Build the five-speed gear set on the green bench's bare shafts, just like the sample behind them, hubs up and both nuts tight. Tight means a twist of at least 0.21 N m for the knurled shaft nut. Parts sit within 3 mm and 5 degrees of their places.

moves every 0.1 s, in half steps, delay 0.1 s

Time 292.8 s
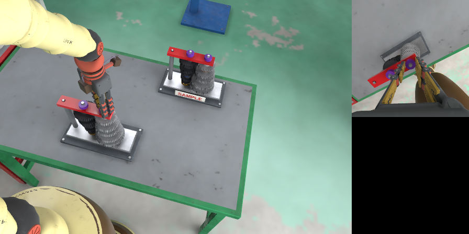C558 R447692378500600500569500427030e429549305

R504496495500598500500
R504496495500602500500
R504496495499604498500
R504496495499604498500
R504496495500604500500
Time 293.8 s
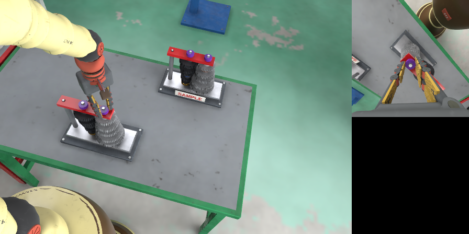C558 R447692378500600500411500455030e429549305

R502496496501604497500
R502496496499604498500
R502496496500604500500
R502496496502604499500
R503496498502604499500
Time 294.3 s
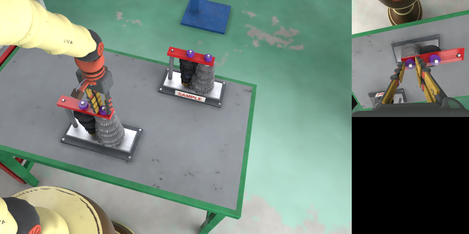C558 R447692378500600500412500548030e429549305

R503496498500604500500
R503496498500602500500
R503496498501592497500
R505496497501580497500
R505496497500564500500
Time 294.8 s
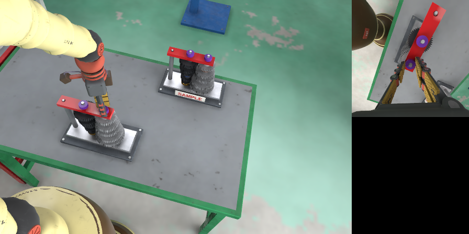C558 R447692378500600500486500599030e429549305

R505496497500550500500
R505496497501544497500
R505496497501544497500
R505496497500544500500
R503496498500540500500
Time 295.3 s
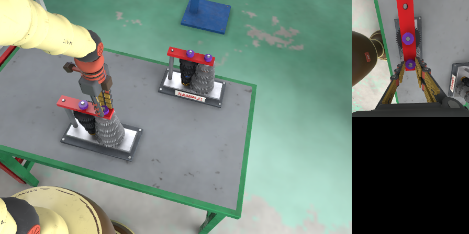C558 R447692378500600500534500594030e429549305

R502496496499532498500
R502496496501522497500
R503496498502516499500
R501496497500496500500
hold
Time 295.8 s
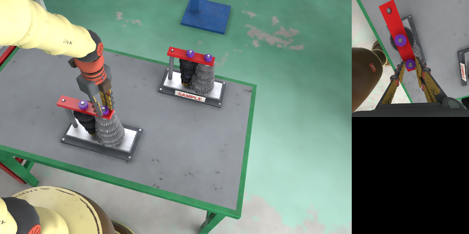C558 R447692378500600500556500583030e429549305

hold
hold
hold
R502496496500522500500
R502498496500546500500
R502498496500556500500
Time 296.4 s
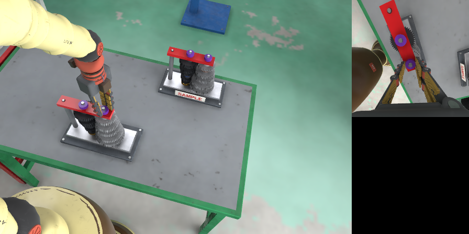C558 R447692378500600500558500581030e429549305

R502498496500554500500
R504498495500536500500
hold
hold
R501498497500500500516
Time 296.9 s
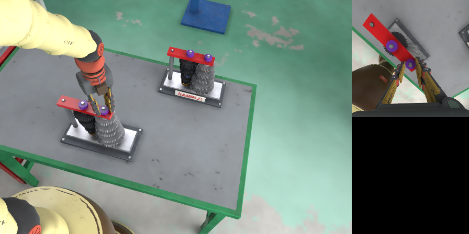C558 R447692378500600500583500556030e429549305

hold
hold
hold
hold
hold
hold
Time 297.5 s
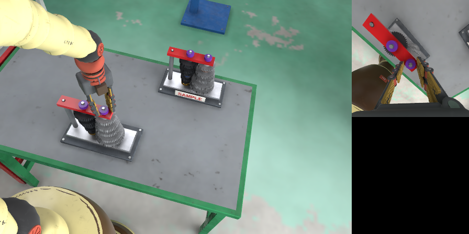C558 R447692378500600500583500556044e429549305

hold
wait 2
R503488498
R502476496
R500458493
R499442488500500500540
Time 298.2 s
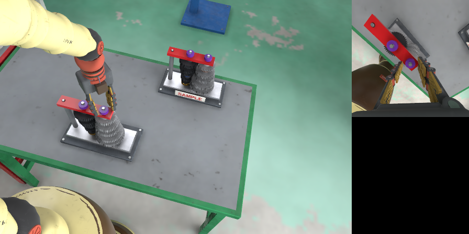C558 R447690378500600500583500556047e428549303

R496426481500500500540
R494420470498500501540
R494424466498500501540
R494436466497502499540
R495454475497500499540
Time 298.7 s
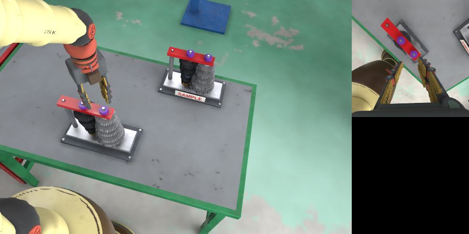C558 R446671372500600501583500556049e424543288

R498472482498500501534
R500486490
R502494496500500500500
hold
hold
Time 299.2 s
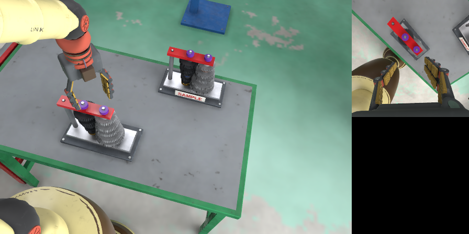C558 R445665368500600500583500556089e423541281

hold
hold
hold
hold
hold
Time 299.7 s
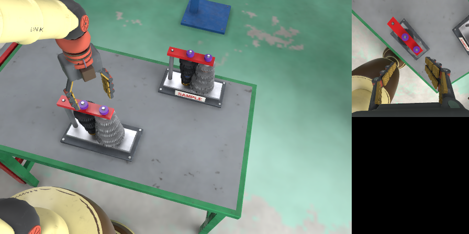C558 R445665368500600500583500556090e423541281

hold
hold
hold
hold
hold
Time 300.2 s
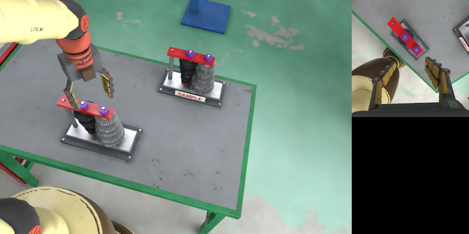C558 R445665368500600500583500556090e423541281

done
